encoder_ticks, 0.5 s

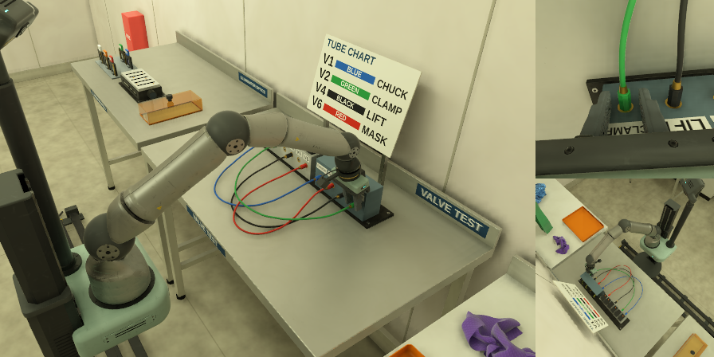R joints 22 46 18 74 -13 48 -3, 713 -124 68, 26 0 -97, 1 100 1, 32. Torso joints 477. Base. Camera -93 -887 907, 45 69 -57, 83 -55 0
2296,2568,2248,2886,1902,2594,2013,32,477,0,0,2048

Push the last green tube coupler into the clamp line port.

2309,2516,2255,2911,1916,2619,2005,32,477,0,0,2048
